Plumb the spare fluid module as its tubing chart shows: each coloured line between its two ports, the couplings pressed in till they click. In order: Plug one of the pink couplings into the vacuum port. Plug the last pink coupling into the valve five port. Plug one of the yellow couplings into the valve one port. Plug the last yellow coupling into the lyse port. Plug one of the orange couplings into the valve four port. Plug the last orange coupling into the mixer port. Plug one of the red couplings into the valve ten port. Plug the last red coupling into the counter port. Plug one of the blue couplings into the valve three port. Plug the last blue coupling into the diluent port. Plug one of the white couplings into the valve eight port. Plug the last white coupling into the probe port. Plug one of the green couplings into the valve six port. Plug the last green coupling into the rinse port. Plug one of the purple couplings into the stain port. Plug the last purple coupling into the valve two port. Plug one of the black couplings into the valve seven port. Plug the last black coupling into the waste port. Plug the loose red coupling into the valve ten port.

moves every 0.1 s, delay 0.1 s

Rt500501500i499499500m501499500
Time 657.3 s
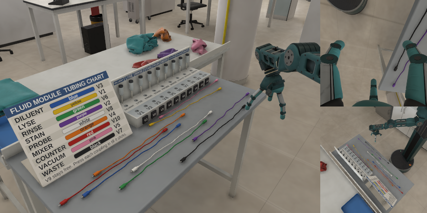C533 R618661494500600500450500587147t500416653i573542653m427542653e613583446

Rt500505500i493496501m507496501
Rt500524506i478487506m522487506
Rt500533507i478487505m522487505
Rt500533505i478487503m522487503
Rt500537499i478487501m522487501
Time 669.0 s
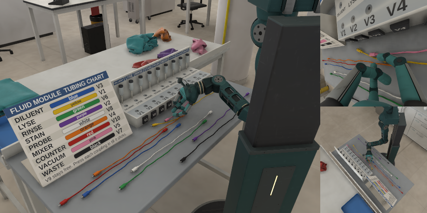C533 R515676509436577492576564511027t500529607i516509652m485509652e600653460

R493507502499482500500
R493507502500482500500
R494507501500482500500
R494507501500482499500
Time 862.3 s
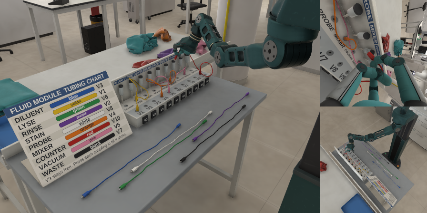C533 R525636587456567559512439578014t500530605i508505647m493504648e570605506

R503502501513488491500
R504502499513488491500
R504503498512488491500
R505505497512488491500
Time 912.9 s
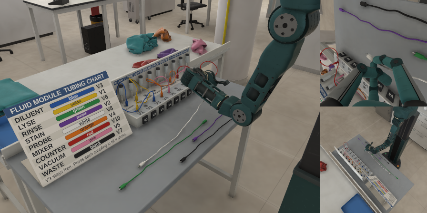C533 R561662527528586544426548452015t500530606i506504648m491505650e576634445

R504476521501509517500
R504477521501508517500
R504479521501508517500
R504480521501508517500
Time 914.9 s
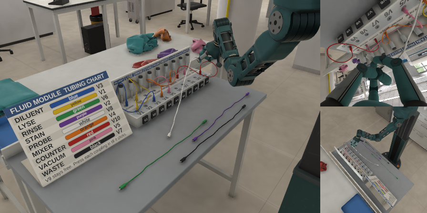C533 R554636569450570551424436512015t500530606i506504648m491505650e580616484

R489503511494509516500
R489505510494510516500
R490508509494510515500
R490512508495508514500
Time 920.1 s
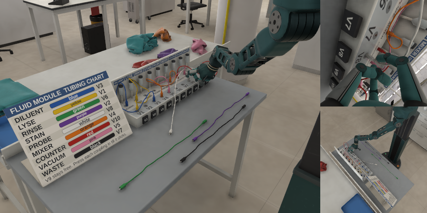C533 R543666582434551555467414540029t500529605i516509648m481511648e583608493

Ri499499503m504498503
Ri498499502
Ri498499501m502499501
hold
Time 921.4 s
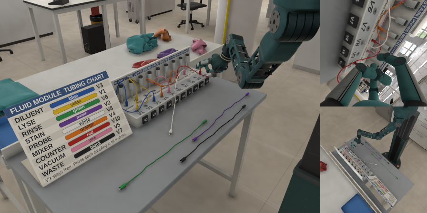C533 R556646571434551555467414540027t500530606i516509652m484509652e589618483

R484478483495508510500
R478493477494510513500
R476502473493511514500
R477503472492512513500
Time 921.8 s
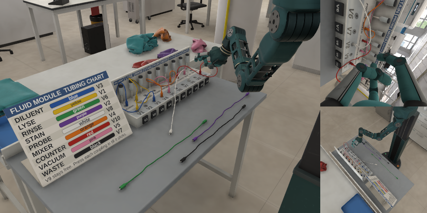C533 R550636564434546559483414548027t500530606i516509652m484509652e588622478

R478502470491512513500
R479501468489511512500
R480501467488510511500
R482500466488510511500
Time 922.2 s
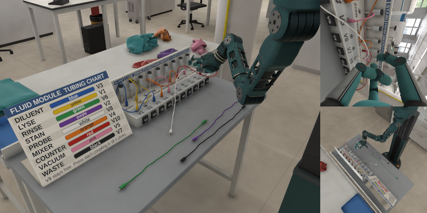C533 R541637552437543565508420560027t500530606i516509652m484509652e586628466

R484500465487510510500
R485500464486510510500
R486501465485509509500
R487501465484508508500
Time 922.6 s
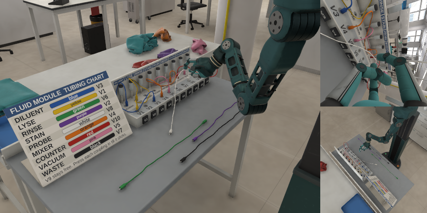C533 R534637537441546566529436571027t500530606i516509652m484509652e585632456

R489502465483508507500
R491503466483507506500
R492505467482506505500
R493507468482506505500
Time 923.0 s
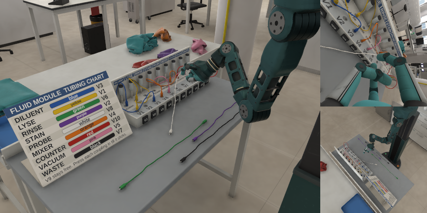C533 R529638522444556561544458579027t500530606i516509652m484509652e585634448

R494510470481505504500
R495512472481504503500
R495514475481504501500
R494515478481503501500
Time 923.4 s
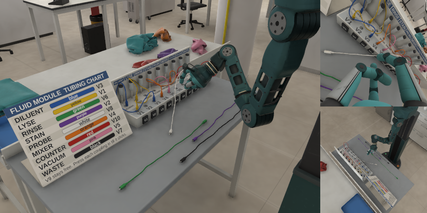C533 R527642509444567549552483584027t500530606i516509652m484509652e586635443

R494515480480502501500
R494515483480502500500
R494515485480501500500
R494515486480501500500
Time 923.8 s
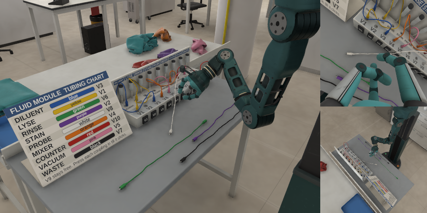C533 R524649499446579530556507583027t500530606i516509652m484509652e586635442

R494515488481501499500
R493515490481500499500
R493514492480500499500
R493513494480499499500
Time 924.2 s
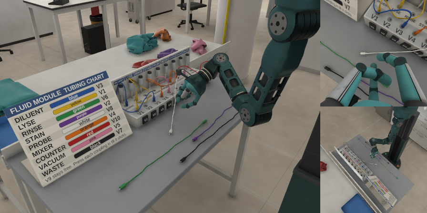C533 R521656493447584507557530577027t500530606i516509652m484509652e585635445

R494513497481499498500
R494512499481498498500
R493511502481497498500
R493511504482496498500
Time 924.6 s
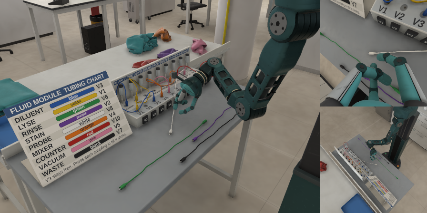C533 R519661491449584482557549566027t500530606i516509652m484509652e582633453

R493513505484496498500
R494517504486497498500
R496524500491498498500
R498530496496499499500
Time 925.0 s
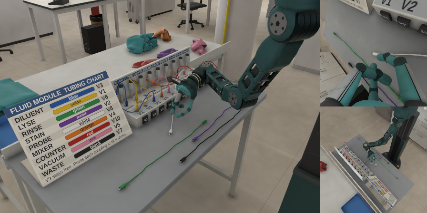C533 R516667492453578459555563555027t500530606i516509652m484509652e577628464

R499526495
R499518496
R499509498
R500503499
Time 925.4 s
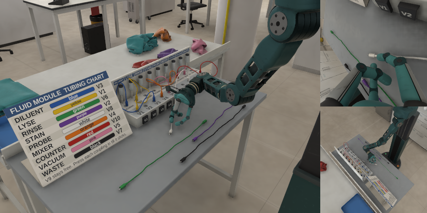C533 R515677490454576455555564553027t500530606i516509652m484509652e576627467

hold
hold
R497503497500495500500
R494507494500490500500
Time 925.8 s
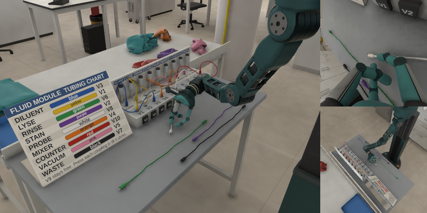C533 R515678490454577455555564554027t500530606i516509652m484509652e576627466

R492508493500488500500
R493508493500489500500
R495509495500493500500
R498510496
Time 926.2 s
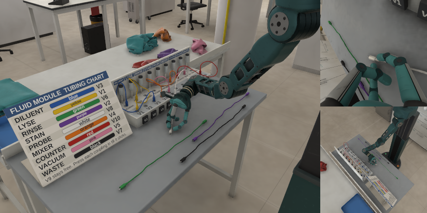C533 R512681487462577448545564562027t500530606i516509652m484509652e570622473

R500509498
R500508499
R500507499500500499500i502501502m498501502
Ri505503503m495503504
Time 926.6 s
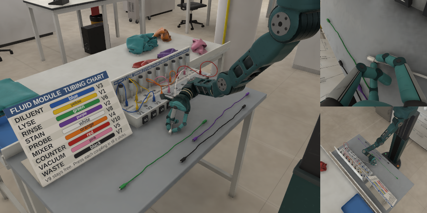C533 R512684486462576448544565562023t500530606i513507651m487507650e568620475

R500506499i508505505m493504505
Ri511506505m491505505
Ri495497501m506497501
Rt500499499i482489488m518489488
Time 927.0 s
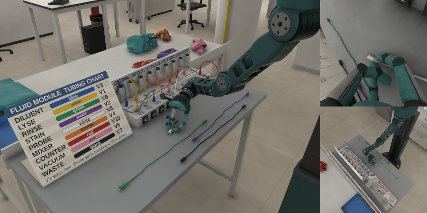C533 R512683486462576448544565562022t500530606i513507651m488507651e568619476

hold
Ri488493490m512493490
Rt500500501i490495493m510495493
Ri491495494
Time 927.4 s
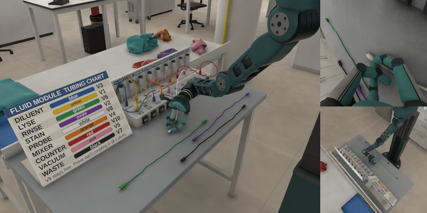C533 R512684486462577448544564562014t500529605i508505649m492504649e568619476

Ri491495495m509495495
hold
hold
hold
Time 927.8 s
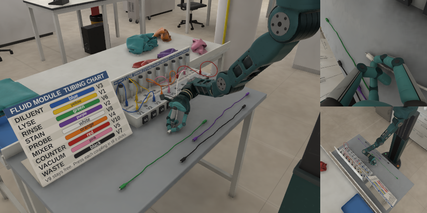C533 R512684486462577448544564562015t500529606i508505649m492504649e568619476

hold
R498493501501500501500
R497482503502500503500
R495473506504500505500t500500499i490494494
R494472507504500506500t500501500i488493492m512493492
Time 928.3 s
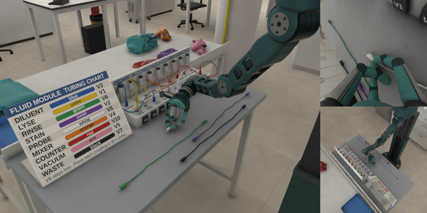C533 R511680487460577450543564564015t500529606i509505649m492505649e569621473

R496482504503500505500t500500501i487492491m513492491
Rt500500501i486492490m514492490
R500500501i485492489m515492489
R499500501i485492490
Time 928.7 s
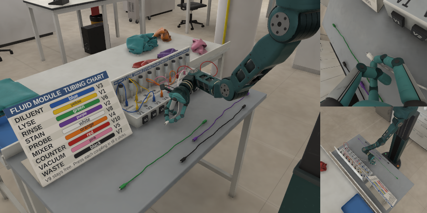C533 R510673489456576453539564566015t500529607i508505649m493504649e570623471

hold
hold
R501496497503501500500
R502491492509503501500t500500499
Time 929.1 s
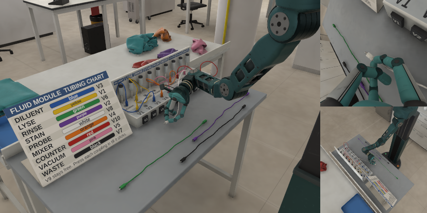C533 R509673489456577453539563566013t500530607i507504648m493504648e570623471

R504485486514504502500
R504481483518504503500
R504479484519504504500t500500501
R504480487519503503500
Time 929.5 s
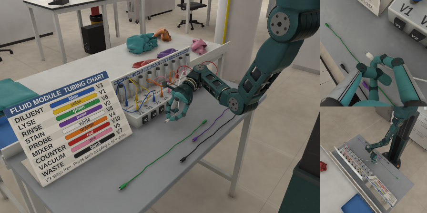C533 R511667484452583473542549577014t500530606i507504648m493504648e576631457

R503480492519502503500
R502480496519501503500
R502481499519500502500
R502481501519500502500
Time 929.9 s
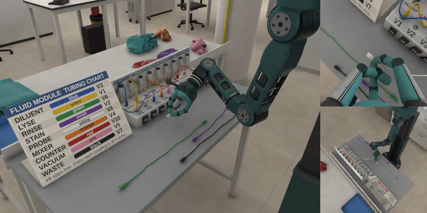C533 R512658482448585499543527586014t500530607i507504648m493504648e582634445

R501481504519499502500
R501482507519499501500
R500482511520498501500
R499483514520498501500
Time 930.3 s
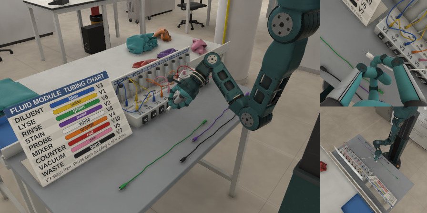C533 R513650485446581522541502591014t500530607i507504648m493504648e584635440

R499484516519497500500
R499485519519497500500
R498485522519496500500
R497486525519496499500
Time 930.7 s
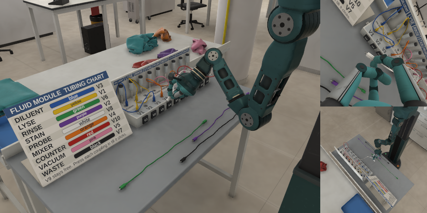C533 R512644492444572542537477590014t500530607i507504648m493504648e583635440

R496488528519495498500
R496490531519494497500
R496492535518493496500
R497494538517493495500
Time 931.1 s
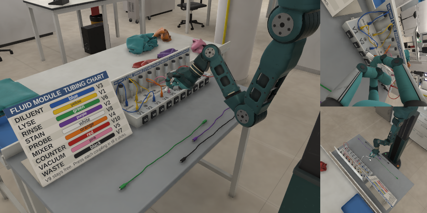C533 R510638505442560555529452583014t500530607i507504648m493504648e581634444

R496496541517492494500
R496497544516491492500
R497498545514491491500
R498499546513491490500
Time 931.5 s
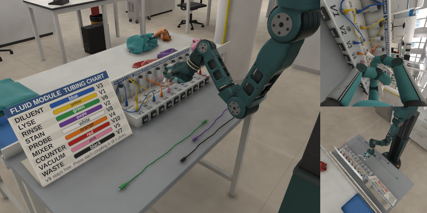C533 R509636523440552561513431571014t500530607i507504648m493504648e576632453

R498501546512490489500
R498501546511490488500
R498502546510489487500
R499504546510489486500
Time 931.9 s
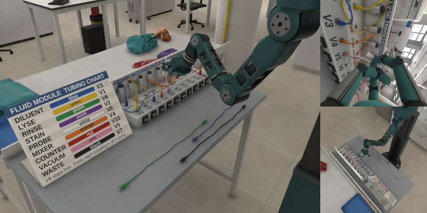C533 R508637543439552561491420559014t500530607i507504648m493504648e570626466

R500509542509491487500
R499515536507492488500
R498527526504495492500
R497540516503497496500
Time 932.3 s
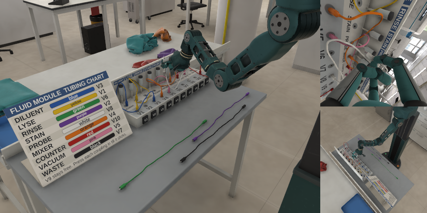C533 R507642560441556558469417547014t500530607i507504648m493504648e566617478

R498542508501499498500
R499534504
R499523502
R499516501
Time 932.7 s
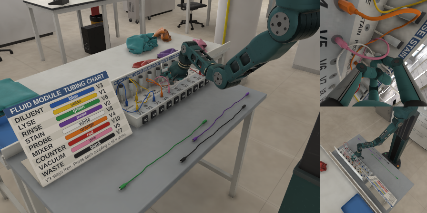C533 R507657564441556558465418545014t500530607i507504648m493504648e565616480

R499509500
hold
hold
R500500500
hold
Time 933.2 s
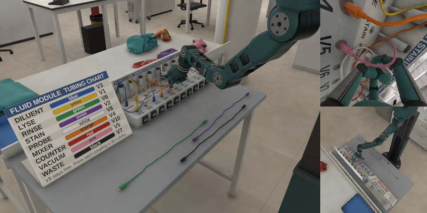C533 R506661564441556558466418545014t500530607i507504648m493504648e565616480

R500501501504500501500
R500503502510500502500
R500505502513500503500
R500505502514501504500
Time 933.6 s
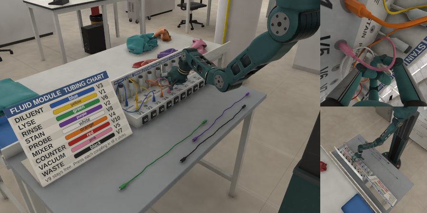C533 R506661565440550563467413538014t500530607i507504648m493504648e566618478

R500504505511501503500
R499504510505500502500
R499505511
R499506506
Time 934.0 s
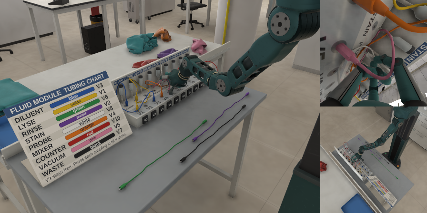C533 R506663568439540569471408527014t500530607i507504648m493504648e567620474

R501505499
R503502494
R505500491
R506500490
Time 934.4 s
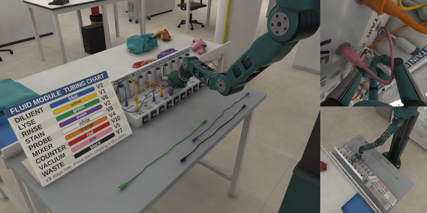C533 R507665567439540568471408527014t500530607i507504648m493504648e567620475

R506501491
R505501492
R504500495
hold
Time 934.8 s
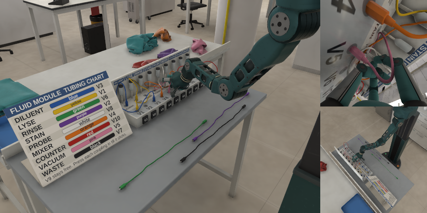C533 R509665563439540568471408527014t500530607i507504648m493504648e569623471

R498499502
R494499506
R492499508
R494500507
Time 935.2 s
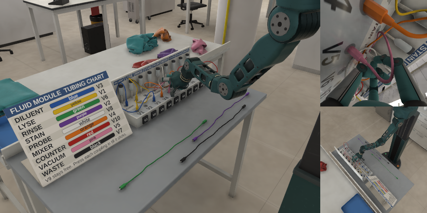C533 R508664565439540568471408527014t500530607i507504648m493504648e569623471

R496500505
R498499502
hold
hold
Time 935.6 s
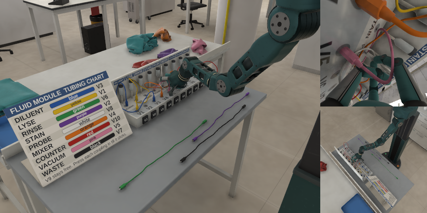C533 R506664567439540568471408527014t500530607i507504648m493504648e567621474

hold
R501501500502500502500
R501502500503500503500
R501503501
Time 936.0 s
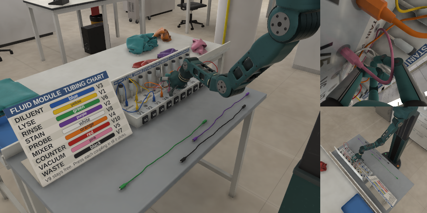C533 R506664566438538569472407526014t500530607i507504648m493504648e568621473

R500503503
R499503502
R500504500
R500503500
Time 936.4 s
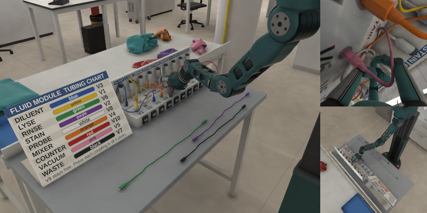C533 R506665567438536569473407525014t500530607i507504648m493504648e568621473

hold
hold
R500503500
R500504500
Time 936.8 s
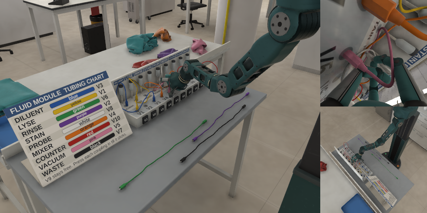C533 R506665567438536570474407524014t500530607i508504648m493504648e568621473

hold
hold
R501506500497500498500
R501509499496500497500
R501512499497500497500
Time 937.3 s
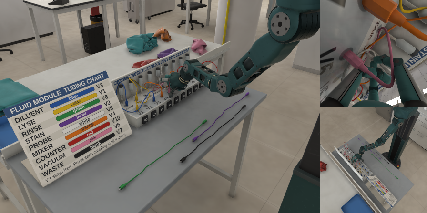C533 R506666567438537569473407525014t500530607i508504648m493504648e568621474

R501514498
R502513498
hold
R501508499
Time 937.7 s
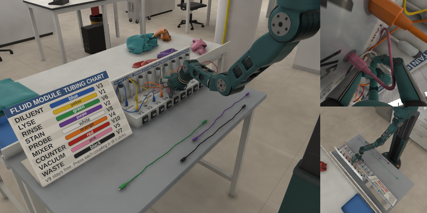C533 R506667567438538569472408526014t500530607i508504648m493504648e567620475

R501506500
R501505500
hold
hold
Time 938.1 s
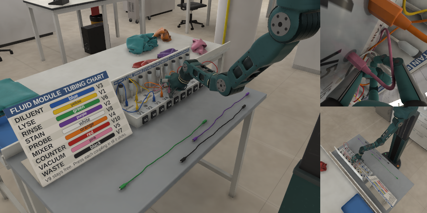C533 R506667567438539568471408527014t500530607i508504648m493504648e567620474

R500501500
R500497500
hold
R500497501
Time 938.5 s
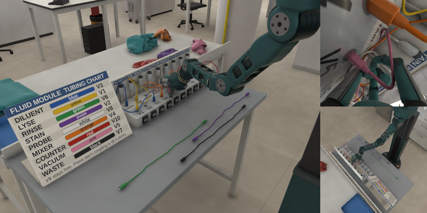C533 R506667567439541568470409528014t500530607i507504648m493504648e567620474

hold
hold
Rt500500498i503502499m496502499
Ri509505499m491505499
